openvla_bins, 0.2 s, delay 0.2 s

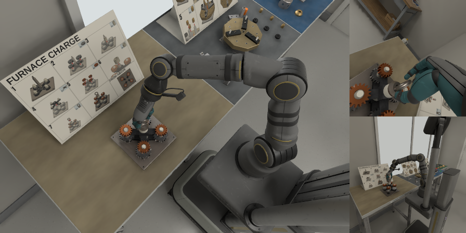R -104 20 804, -11 40 91, -61 70 -38, 21, tips 12 15 104, 13 60 105, 5 36 62. Base. Camera 912, 10 -40 -91

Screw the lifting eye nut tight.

128 128 128 121 155 187 0 128 129 128 128 127 128 128 128 127 128 128 128
